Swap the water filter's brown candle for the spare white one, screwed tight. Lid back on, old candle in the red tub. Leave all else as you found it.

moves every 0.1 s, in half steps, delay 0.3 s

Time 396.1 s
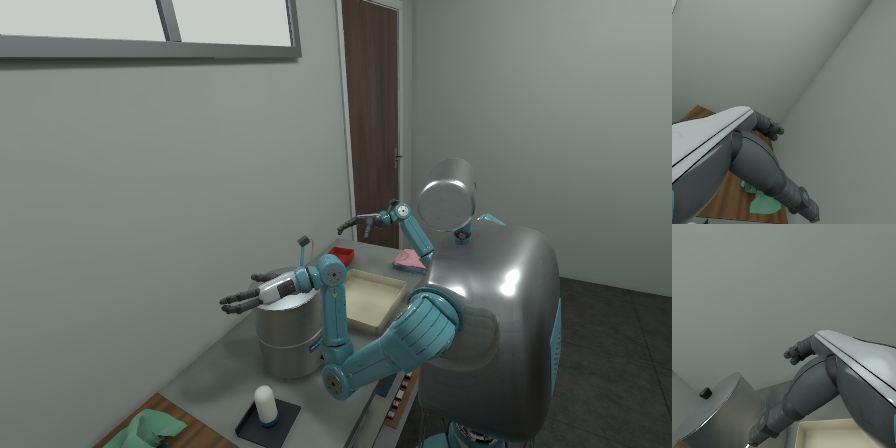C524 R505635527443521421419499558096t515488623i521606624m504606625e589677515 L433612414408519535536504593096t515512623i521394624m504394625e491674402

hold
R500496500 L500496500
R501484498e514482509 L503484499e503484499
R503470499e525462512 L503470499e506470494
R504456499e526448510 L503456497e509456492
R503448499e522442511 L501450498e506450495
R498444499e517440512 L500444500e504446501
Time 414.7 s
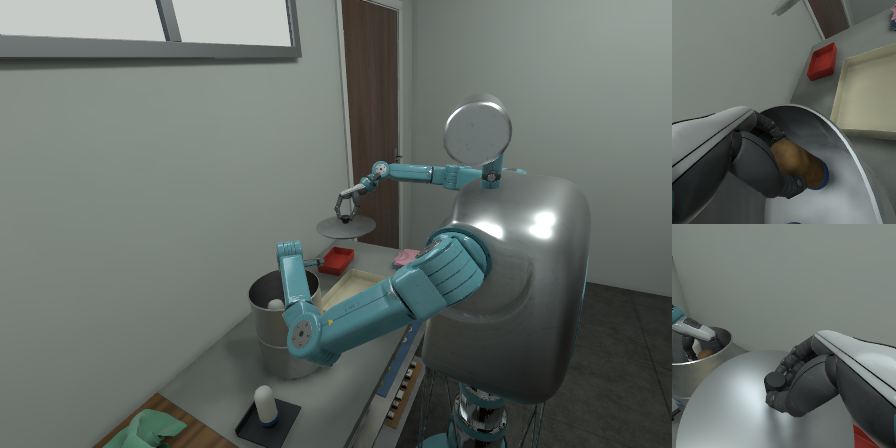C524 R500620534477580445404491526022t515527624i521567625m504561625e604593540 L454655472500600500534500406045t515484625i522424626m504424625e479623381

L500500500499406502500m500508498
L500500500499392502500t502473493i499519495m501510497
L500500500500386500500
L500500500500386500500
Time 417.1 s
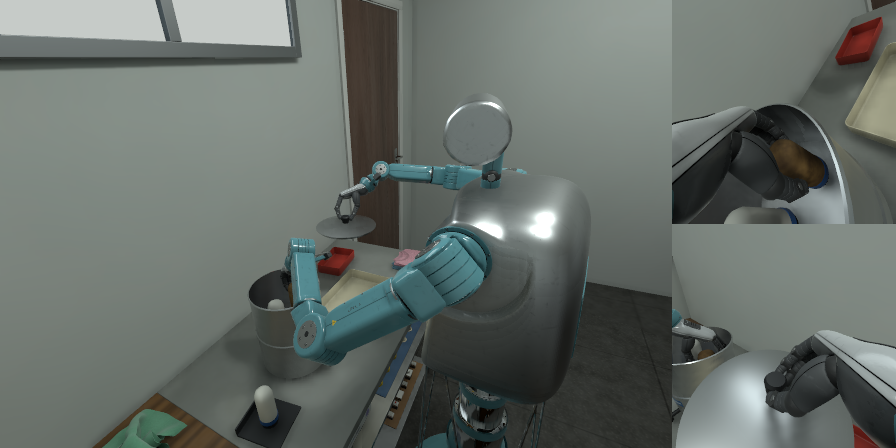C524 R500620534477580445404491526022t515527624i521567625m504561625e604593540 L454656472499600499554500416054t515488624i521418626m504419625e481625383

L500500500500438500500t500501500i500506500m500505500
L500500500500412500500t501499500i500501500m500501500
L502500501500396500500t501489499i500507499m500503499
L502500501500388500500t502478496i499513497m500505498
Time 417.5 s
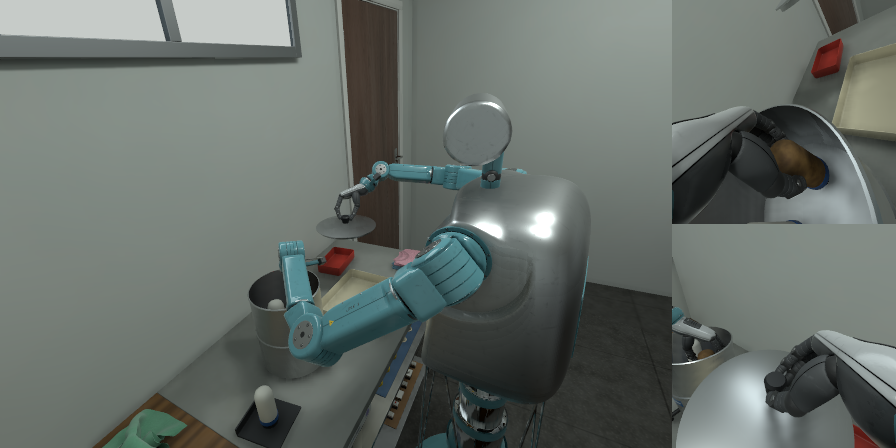C524 R500620534477580445404491526022t515527624i521567625m504561625e604593540 L454655472500600500543500410045t515484625i521424626m504425625e480624381

L500500500498384499500t503472493i499517495m500508497
L500500500497384501500i499517496
L500500500497390501500t503479495i499514497m500507498
L502498501499410502500t501493500i500505500m500502500
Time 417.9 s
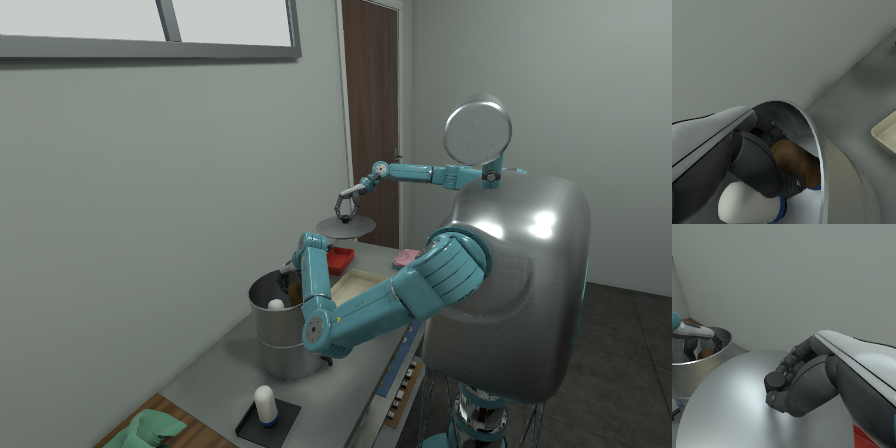C524 R500620534477580445404491526022t515527624i521567625m504561625e604593540 L454655472500600501592500460043t514483625i521425626m504425625e487629392

L502498501499432502500t500501500i500499500m500499500
L500498500499448502500t500502500i500499500m500498500e532476556
L502500501498468499500t500502500i500498500m500498500
L502500501498494499500t501499500i500501500m501500500
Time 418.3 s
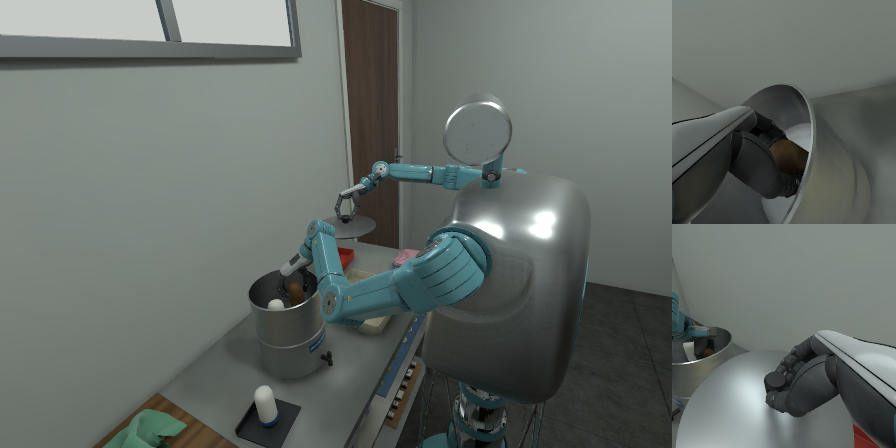C524 R500620534477580445404491526022t515527624i521567625m504561625e604593540 L454655472500600500594500535042t514483624i521425625m503426625e495625411

L500500500500534500500t500502500i500498500m501498500e475516465
L498500499500570500500t501505500i500492500m500493500e453528429
L501502498500594500500m500492500
L503502499500608500500i500495500m500495500e456526400
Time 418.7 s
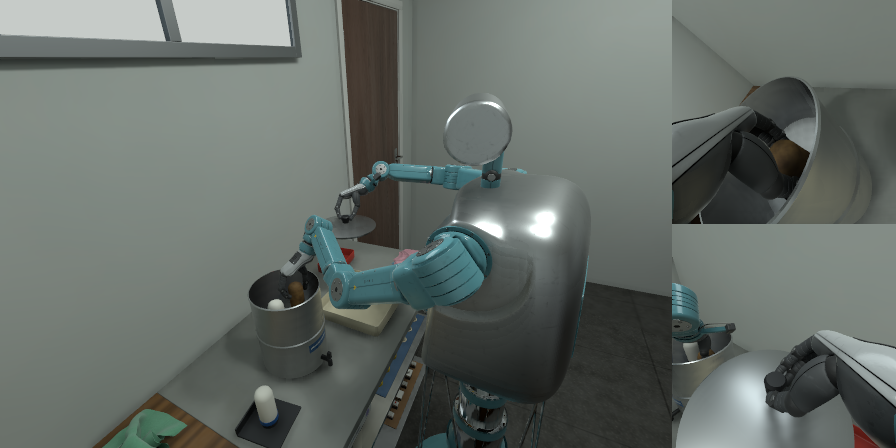C524 R500620534477580445404491526022t515527624i521567625m504561625e604593540 L454655472500600500583500556047t514485624i521423626m504423625e500622419

Rt501509498i500493498m500497499 L503500499500614500500
L501498498501614498500i500501500
L498500499501614498500
L498498499503610499500t500495500i500503500m500503500
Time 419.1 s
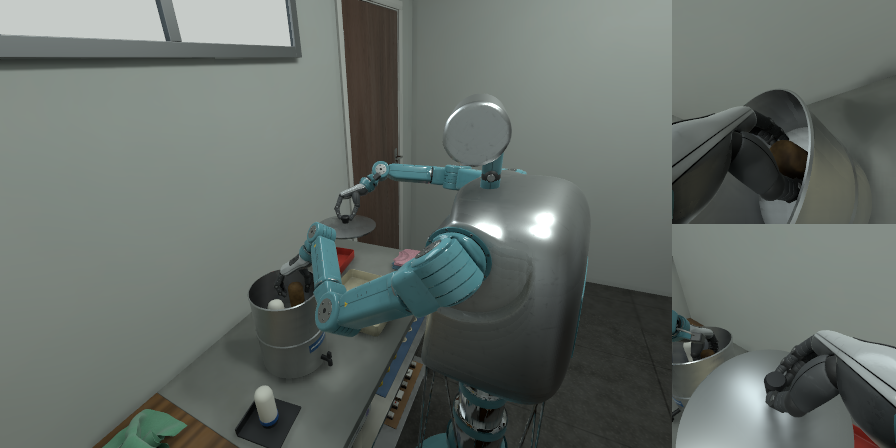C524 R500620534477580444404491526022t515527624i521567625m504561625e604593540 L454655472499600500600501497058t515489624i521416626m504416625e491628401

L500498500503598499500i500504500m500505500
L498498499503578499500i500505500m500505500
L497496501503544499500t500496500i500505500m500505500
L497498501502508501500t500496500i500505500m500505500
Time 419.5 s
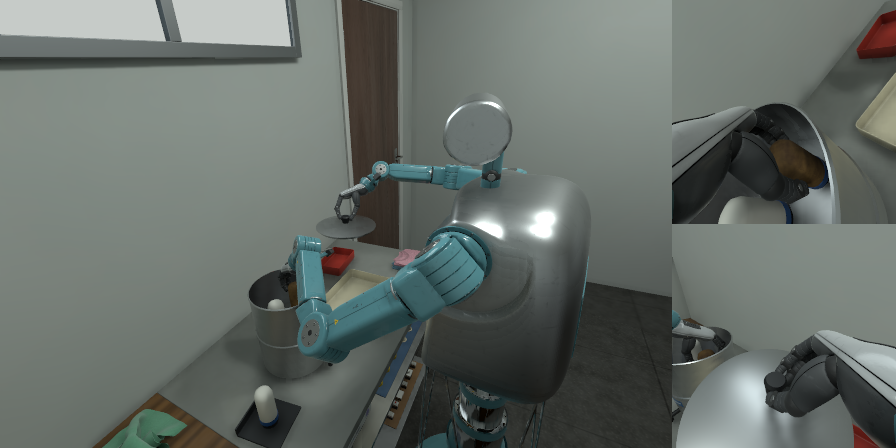C524 R500620534477580445404491526022t515527624i521567625m504561625e604593540 L454655472500600499573500431058t515490624i521416626m504416625e483627384

L498500499500468500500t500496500i500506500m500505500
L500500500500434500500t500501500i500506500m500505500
L500500500500408500500t501499500i500502500m500501500
L500500500500394500500t502489498i499507498m500503499
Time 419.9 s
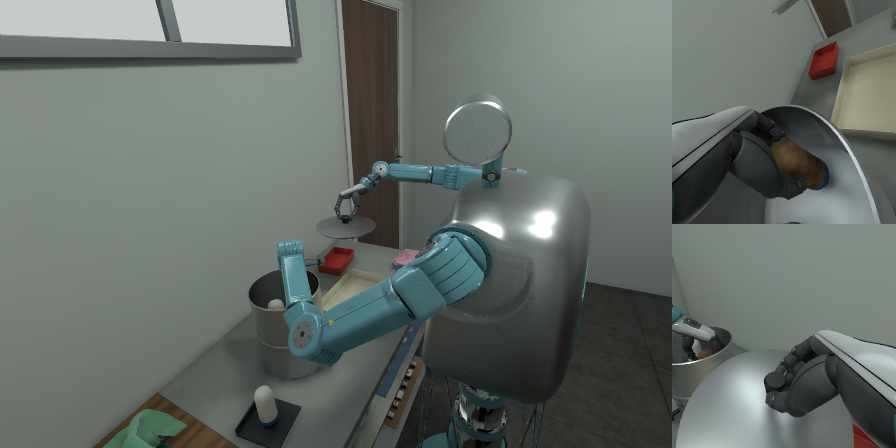C524 R500620534477580445404491526022t515527624i521567625m504561625e604593540 L454655472500600500535500406047t515485624i521422626m504422625e480624381

L502500501500388500500t503477496i499513497m500505498
L502500501500386500500t503472494i499517496m500508498
L500500500499386502500
L500498500497390501500t502481496i499513497m500506498
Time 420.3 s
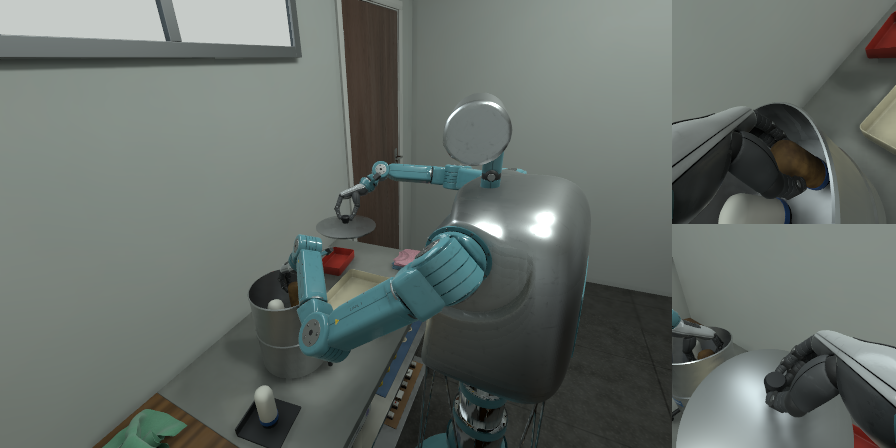C524 R500620534477580445404491526022t515527624i521567625m504561625e604593540 L454655472500600500583500444044t514484624i522425626m504425625e485628388

L502500501497410501500t501495499i500503499m500502499e530464583
L499498502499430502500t500501500i500499500m500499500
L500498500500450500500t501502500i500498500m500498500e537480556
L502500501498474499500t501502500i500498500m500498500
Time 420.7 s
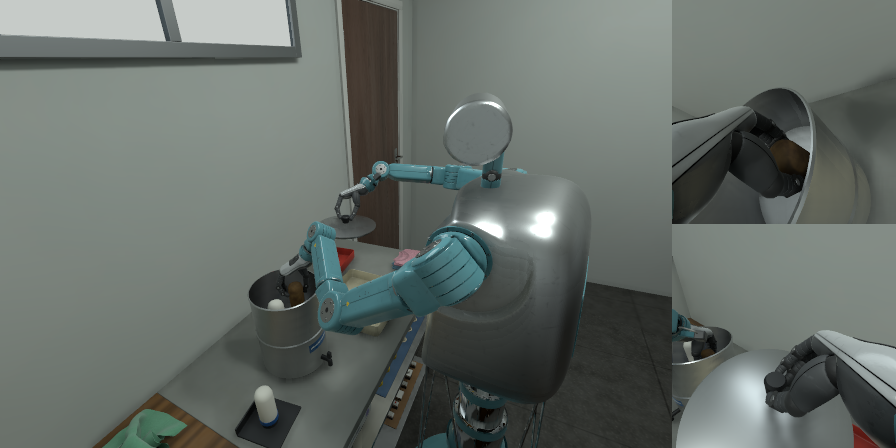C524 R500620534477580445404491526022t515527624i521567625m504561625e604593540 L454655472500600501598500522041t514482624i521426625m504426625e494627408

Lt501502500i500497500m500497500
Lt501506500i500493500m500493500
Lt501507500i500491500m500491500
Li500493500
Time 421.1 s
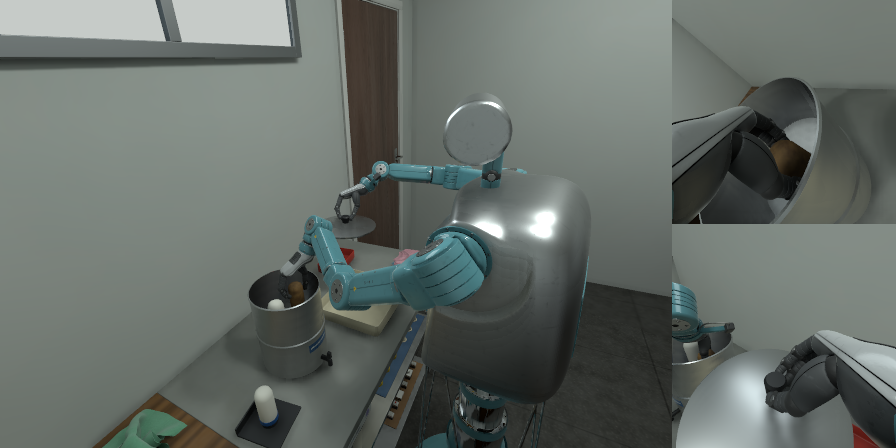C524 R500620534477580445404491526022t515527624i521567625m504561625e604593540 L454655472500600500582500557046t514485624i522423625m504424625e500622419

L500498500500508500500t501500500i500499500m500499500
L498498499502536501500e472516462
L498500499502566501500t500498500e453526430
L501502498500592500500
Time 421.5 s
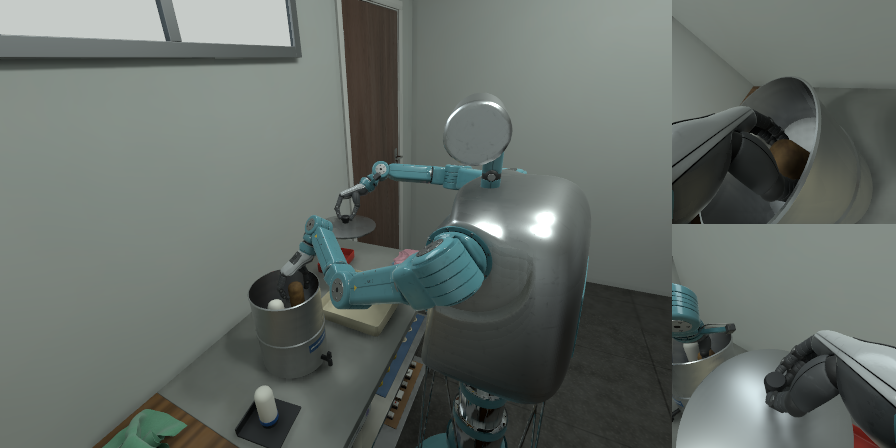C524 R500620534477580445404491526022t515527624i521567625m504561625e604593540 L454655472500600500582500557059t515490624i522416625m504416625e500622419

L503502499498606499500
L503500499499614497500e456516400
L501500498501614498500
L501500498503614499500
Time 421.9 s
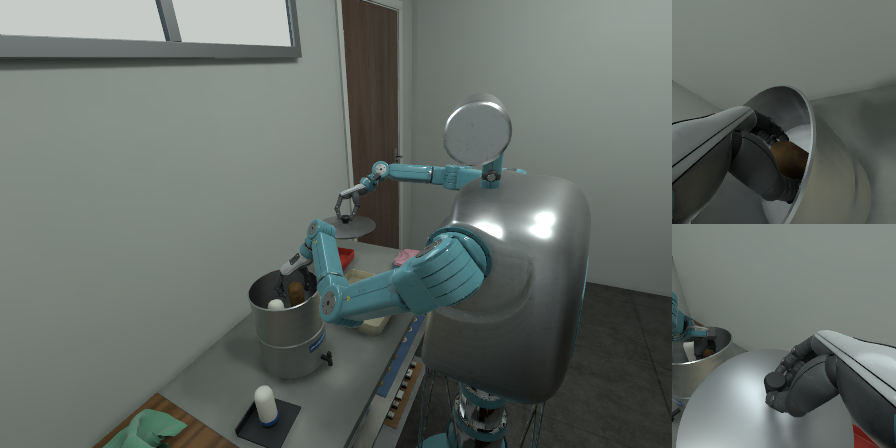C524 R500620533477580444404491526022t515527624i521567625m504561625e604593540 L454655472499600500598501517058t515490624i522416625m504417625e493627407

L500500500503612499500t500497500i500504500m500503500
L500498500503600499500t500495500i500505500m500505500
L498498499503578499500i500505500
L498498499503544499500t500496500i500505500m500505500
